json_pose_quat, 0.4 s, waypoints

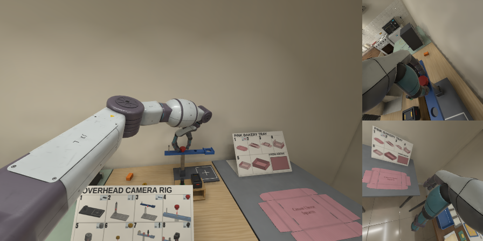R 619 -608 1246, 0 0 -100, 100 0 0, 119, tips 21 -13 152, 30 130 154, 6 130 155. L 866 324 1051, 0 0 -100, 54 -84 0, 41, tips 21 -27 153, 30 -88 155, 5 -89 154. Base. Head 25 17. Camera 215 38 1452, 87 40 -30, 42 -91 0
{"right": {"position": [0.619, -0.608, 1.246], "rotation": [0.000, -0.707, -0.707, 0.001], "gripper": 0.119, "thumb": [0.021, -0.013, 0.152], "index": [0.030, 0.130, 0.154], "middle": [0.006, 0.130, 0.155]}, "left": {"position": [0.866, 0.324, 1.051], "rotation": [0.002, -0.959, -0.284, -0.003], "gripper": 0.041, "thumb": [0.021, -0.027, 0.153], "index": [0.030, -0.088, 0.155], "middle": [0.005, -0.089, 0.154]}, "base": [0.000, 0.000, 0.000], "head": [0.428, 0.302]}

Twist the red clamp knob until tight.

{"right": {"position": [0.619, -0.607, 1.245], "rotation": [0.001, -0.707, -0.707, 0.000]}, "left": {"position": [0.866, 0.325, 1.051], "rotation": [0.008, -0.914, -0.406, 0.000], "gripper": 0.018, "thumb": [0.022, -0.035, 0.152], "index": [0.030, -0.080, 0.154], "middle": [0.006, -0.082, 0.154]}}
